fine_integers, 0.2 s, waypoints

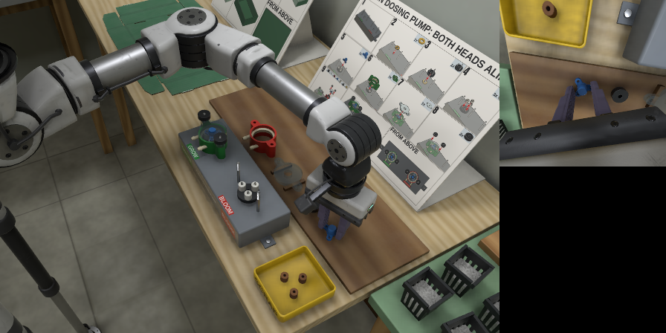R 705 -282 29, 0 0 -100, -38 92 0, 28. Base. Camera 350 -630 706, 32 60 -73, 89 -46 0
70548,-28208,2944,-6114,30798,-19,2776,0,0,0

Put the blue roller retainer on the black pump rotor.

70547,-28213,2959,-6114,30801,-24,1176,-9,0,-1
